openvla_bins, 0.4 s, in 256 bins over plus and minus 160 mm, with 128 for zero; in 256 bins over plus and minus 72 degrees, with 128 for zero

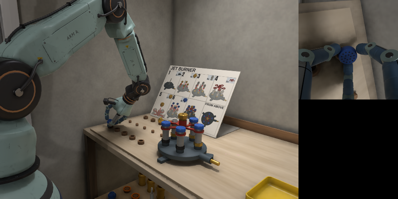R -177 101 1052, -57 66 49, 11 -53 84, 31, tips 0 -23 147, 20 12 147, -21 12 147. Camera 379, 0 -97 -23

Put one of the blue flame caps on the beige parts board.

128 128 128 128 128 128 23 128 132 127 123 125 126 133 125 126
